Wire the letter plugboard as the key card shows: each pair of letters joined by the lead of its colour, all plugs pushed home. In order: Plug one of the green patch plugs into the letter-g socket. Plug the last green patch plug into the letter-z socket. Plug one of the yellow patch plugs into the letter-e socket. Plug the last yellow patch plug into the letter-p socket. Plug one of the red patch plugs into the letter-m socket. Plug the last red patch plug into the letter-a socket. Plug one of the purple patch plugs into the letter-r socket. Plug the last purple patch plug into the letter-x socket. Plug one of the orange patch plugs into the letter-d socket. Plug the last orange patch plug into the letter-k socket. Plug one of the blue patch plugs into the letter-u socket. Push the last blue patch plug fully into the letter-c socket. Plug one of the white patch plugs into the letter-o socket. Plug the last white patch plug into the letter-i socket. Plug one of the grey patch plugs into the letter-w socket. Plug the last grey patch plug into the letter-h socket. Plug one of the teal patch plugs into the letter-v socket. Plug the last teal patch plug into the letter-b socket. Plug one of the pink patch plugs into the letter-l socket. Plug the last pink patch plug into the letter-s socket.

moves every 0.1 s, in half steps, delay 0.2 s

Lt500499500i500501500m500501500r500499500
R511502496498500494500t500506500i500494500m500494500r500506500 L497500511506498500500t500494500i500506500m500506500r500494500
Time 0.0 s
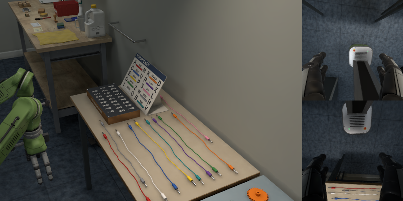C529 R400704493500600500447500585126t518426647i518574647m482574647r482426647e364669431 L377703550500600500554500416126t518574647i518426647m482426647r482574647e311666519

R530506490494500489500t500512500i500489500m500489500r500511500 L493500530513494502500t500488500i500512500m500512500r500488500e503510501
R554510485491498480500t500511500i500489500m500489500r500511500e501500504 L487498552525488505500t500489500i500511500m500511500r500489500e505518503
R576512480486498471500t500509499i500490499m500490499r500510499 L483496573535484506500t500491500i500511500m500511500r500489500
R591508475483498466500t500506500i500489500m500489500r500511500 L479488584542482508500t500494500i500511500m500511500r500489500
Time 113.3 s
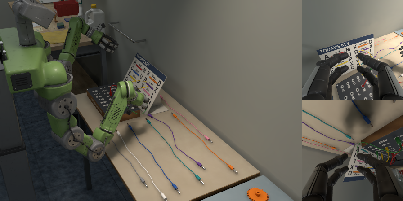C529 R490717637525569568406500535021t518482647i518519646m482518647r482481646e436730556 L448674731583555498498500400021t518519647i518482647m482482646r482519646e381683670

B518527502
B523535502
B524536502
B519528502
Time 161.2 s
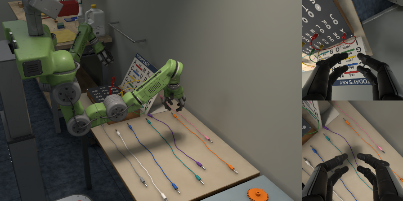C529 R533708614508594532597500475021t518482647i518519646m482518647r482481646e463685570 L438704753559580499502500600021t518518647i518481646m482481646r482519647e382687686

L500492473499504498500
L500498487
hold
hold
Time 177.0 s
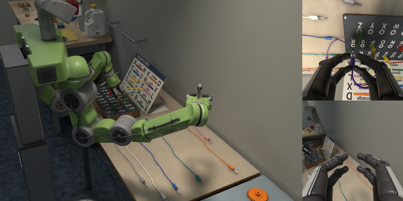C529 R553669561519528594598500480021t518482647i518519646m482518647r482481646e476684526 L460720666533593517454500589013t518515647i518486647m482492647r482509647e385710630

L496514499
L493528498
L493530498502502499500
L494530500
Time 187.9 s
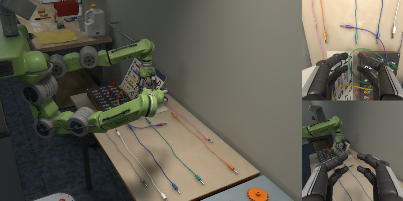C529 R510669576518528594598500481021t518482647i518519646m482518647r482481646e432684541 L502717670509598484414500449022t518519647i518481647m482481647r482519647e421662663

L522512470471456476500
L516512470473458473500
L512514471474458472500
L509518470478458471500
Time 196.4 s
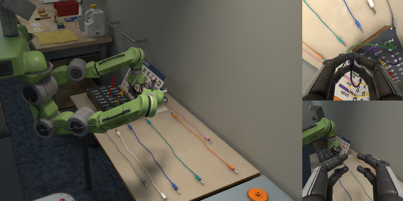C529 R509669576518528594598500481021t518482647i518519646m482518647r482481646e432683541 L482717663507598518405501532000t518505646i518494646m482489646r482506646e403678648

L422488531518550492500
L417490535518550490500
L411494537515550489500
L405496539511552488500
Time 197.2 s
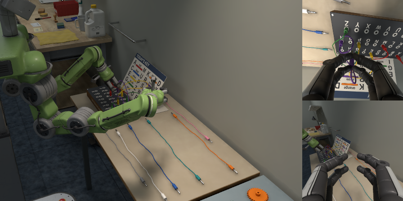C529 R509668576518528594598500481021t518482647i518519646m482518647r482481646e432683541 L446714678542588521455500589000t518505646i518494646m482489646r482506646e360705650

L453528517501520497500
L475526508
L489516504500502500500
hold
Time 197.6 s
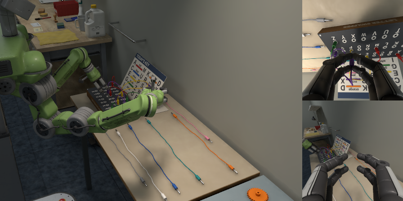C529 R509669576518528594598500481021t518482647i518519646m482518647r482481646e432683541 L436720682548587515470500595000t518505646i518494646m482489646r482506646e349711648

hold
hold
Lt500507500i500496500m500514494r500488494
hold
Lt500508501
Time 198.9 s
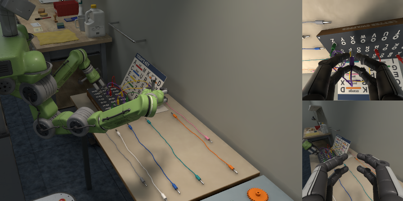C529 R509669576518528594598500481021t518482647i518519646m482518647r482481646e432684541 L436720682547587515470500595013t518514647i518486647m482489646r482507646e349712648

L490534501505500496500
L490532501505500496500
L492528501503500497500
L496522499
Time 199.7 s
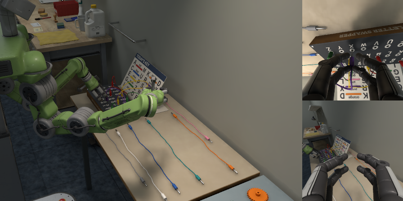C529 R509669576518528594598500481021t518482647i518519646m482518647r482481646e432684541 L434732682550585518471497596013t518514647i518486647m482489646r482507646e342718645

L498508501
hold
hold
hold
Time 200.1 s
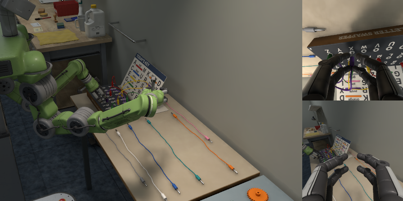C529 R509669576518528594598500481021t518482647i518519646m482518647r482481646e432684541 L434733682550585518470497595013t518514647i518486647m482490646r482507646e341719644

L498510501499500503500
L498522501498500507500
L498528501
L501532502
L501532502
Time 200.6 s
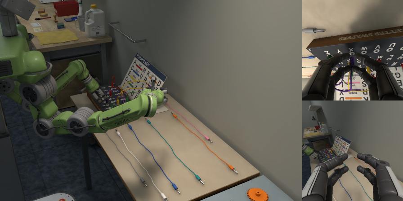C529 R509669576518528594598500481021t518482647i518519646m482518647r482481646e432683541 L434736682548586517471497596013t518514647i518486647m482490646r482507646e342719645

L501532502
L501526502
hold
Lm500506498r500493498
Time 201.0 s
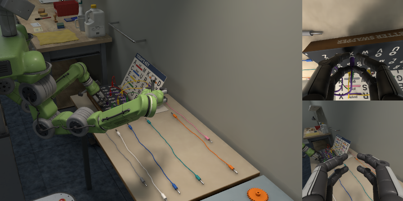C529 R509668576518528594598500481021t518482647i518519646m482518647r482481646e432684541 L434739682549586518470497595013t518514647i518486647m482490645r482508646e341720644

L498516501
L496504501
L494494500
L496494499
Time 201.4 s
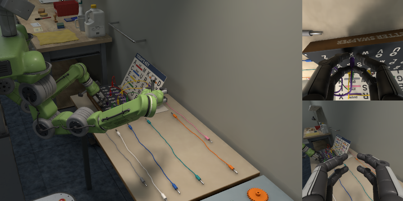C529 R509669576518528594598500481021t518482647i518519646m482518647r482481646e432684541 L434739682548586518470497595013t518514647i518486647m482490645r482508646e341720644

hold
hold
hold
hold
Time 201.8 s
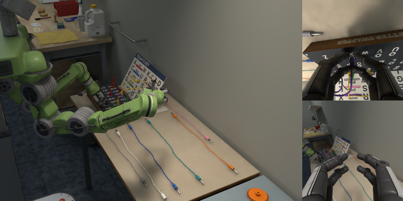C529 R509669576518528594598500481021t518482647i518519646m482518647r482481646e432684541 L434739682547586517471497596013t518514647i518486647m482490646r482508646e341720644

hold
L498496501
hold
L498496501
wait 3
L496494499t500504500i500496500m500491501r500512500
L496488499500498500500m500489501r500515500
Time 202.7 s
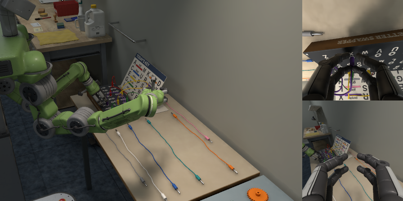C529 R509669576518528594598500481021t518482647i518519646m482518647r482481646e432683541 L434738682547587517471497596013t518514647i518486647m482490646r482507646e341719644

L491476497499496498500m500489501r500515500
L484466495499494498500m500496500r500505500
L464450493500484494500m500501500r500499501
L448436489501474491500m500502500
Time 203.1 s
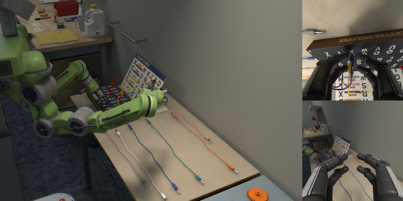C529 R509669576518528594598500481021t518482647i518519646m482518647r482481646e432683541 L432734681548586518468498595020t518518647i518482647m482480647r482522646e341718644

L456430493503462489500r500498500
L478428503505450488500
L512422517505448490500
L539416525506450492500e591472523
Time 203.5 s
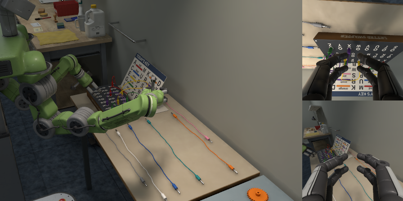C529 R509668576518528594598500481021t518482647i518519646m482518647r482481646e432683541 L424719681548581533443500582021t518518647i518482647m482481647r482519647e335714643

L551424528505458494500e612478521
L550440526505470496500e604482515
L540462521503480497500
L526478515501488497500
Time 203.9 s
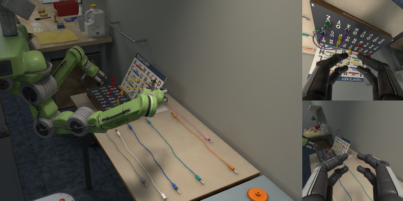C529 R510669576518528594598500481021t518482647i518519646m482518647r482481646e432684541 L434703687538578549421500561021t518518647i518482647m482481647r482519646e356708647

L511490509
hold
hold
hold
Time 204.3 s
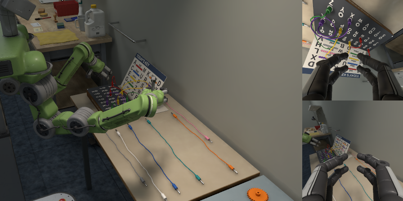C529 R509669576518528594598500481021t518482647i518519646m482518647r482481646e432684541 L438700689536578552418500557021t518518647i518482647m482481647r482519646e362706648

hold
hold
L496500501
L496502501
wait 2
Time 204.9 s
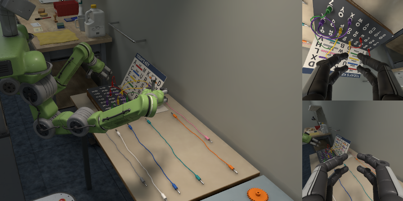C529 R509669576518528594598500481021t518482647i518519646m482518647r482481646e432684541 L438701689536578552418500557021t518518647i518482647m482481647r482519646e362707648

hold
B503499500
B512496500
B524491500
B535487499
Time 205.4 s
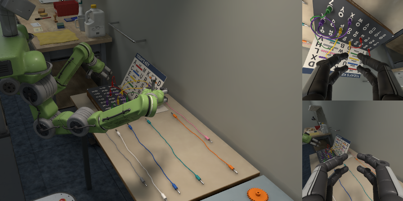C529 R510668576518528594598499481021t518482647i518519646m482518647r482481646e434684541 L439700689536577552418501557021t518518647i518482647m482481647r482519646e364707648

B544483499
B549481499
B550481499
B547483499
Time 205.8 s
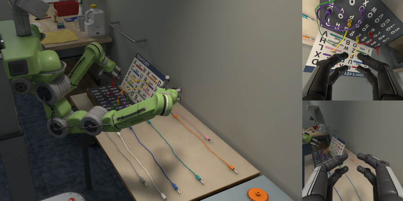C529 R530669578518528594598500481021t518482647i518519646m482518647r482481646e453684543 L459701691536578552418500557021t518518647i518482647m482481647r482519646e383707650

B541485499
B532488499
B521492500
B509496500
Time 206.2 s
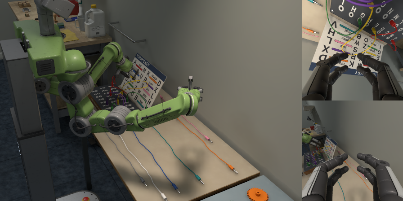C529 R550669580519528594598500481021t518482647i518519646m482518647r482481646e471684545 L479701693536578552418500557021t518518647i518482647m482481647r482519646e401707652

hold
hold
hold
hold
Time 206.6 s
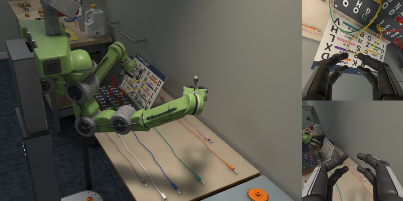C529 R551668579519528594598500481021t518482647i518519646m482518647r482481646e474684545 L480700693537577552418500557021t518518647i518482647m482481647r482519646e404707652

hold
hold
hold
hold
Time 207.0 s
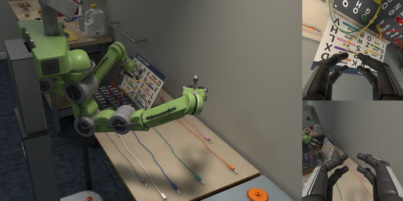C529 R552669580519528594598500481021t518482647i518519646m482518647r482481646e474683545 L481701693536578552418500557021t518518647i518482647m482481647r482519646e404707652

hold
R500508519500498500500 L512496517500498500500
R503520541502496499500 L532492534498496501500
R507536561504492499500 L549484549493490504500
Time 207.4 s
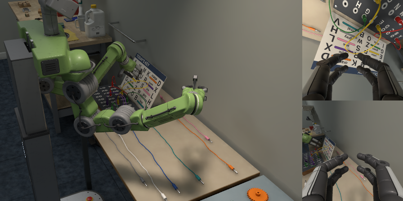C529 R551669581518528594598500481021t518482647i518519646m482518647r482481646e474684545 L482700694536578552418500557021t518518647i518482647m482481647r482519646e406706653

R506548572506490498500 L559476561489482506500
R503558577510488499500 L563468566483472507500
R500560573510486499500 L563464566480466509500
R498562572508486499500 L555460562477464507500
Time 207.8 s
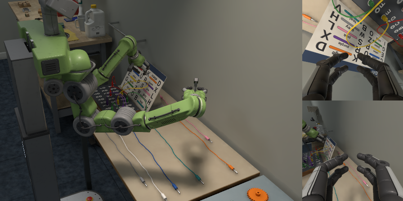C529 R553679596511524596599500488021t518482647i518519646m482518647r482481646e475690551 L494697706525583549411500545021t518518647i518482647m482481647r482519646e422694660

R497562570508486499500 L547460556475462506500
R495564571506484500500 L542460552472460505500
R495566575504484499500 L537458551470458503500
R491568578502484499500 L530460549466458500500e561402567
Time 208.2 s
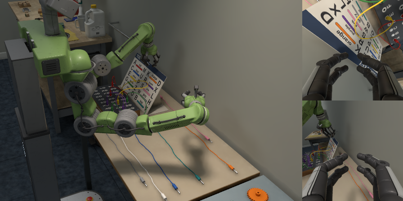C529 R553693611500518598600500500021t518482647i518519646m482518647r482481646e477696557 L505689718506593536402499518021t518518647i518482647m482481647r482519646e439669671

R488570581500484500500 L523460547465458496500
R486568582497484499500 L516462545465458494500
R485570585493484498500 L510460543463458491500
R482566583491484497500 L504462539462458487500
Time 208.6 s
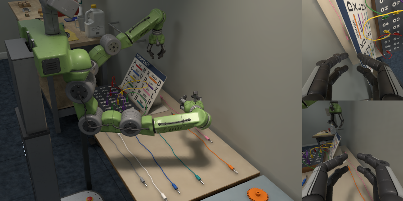C529 R551709629488518598599500512021t518482647i518519646m482518647r482481646e481699564 L512682728497599512401499486021t518518647i518482647m482481647r482519646e449645685

R479564584487484498500 L497464537464460484500
R476564583482486497500 L489464533463460482500
R474564584479488494500 L482466531464460480500e475498558
R474562577479488492500 L475468527463460476500
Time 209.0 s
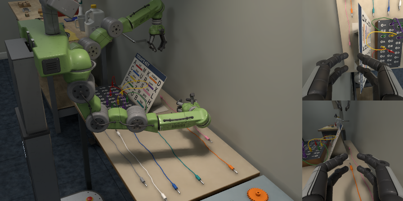C529 R547724647476526593597500525021t518482647i518519646m482518647r482481646e486699573 L512674735507599484409499458021t518518647i518482647m482481647r482519646e448629698

R476556564479490492500 L466472524464462474500
R482546548481494493500 L458470520466462473500
R486536528488498495500 L450472514468464470500
R493524511492500496500 L442472510468466466500
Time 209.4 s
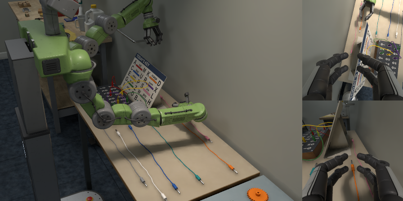C529 R542738663470542586594500533021t518482647i518519646m482518647r482481646e489699582 L506667741535587464428501431021t518518647i518482647m482481647r482519646e437634706

R496512501 L434472504470466464500
L424472499470468464500
L414472494471470463500
L405470490475470460500
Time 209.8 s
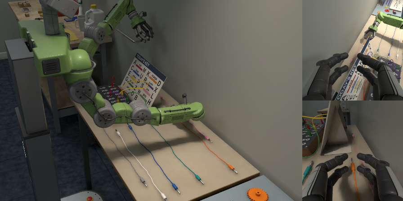C529 R541741664470544585594500533021t518482647i518519646m482518647r482481646e488699583 L494661742562568461446501416021t518518647i518482647m482481647r482519646e419650706

L396466485478472459500
L397464480482474464500
L410466480486480471500
L429472481491486478500
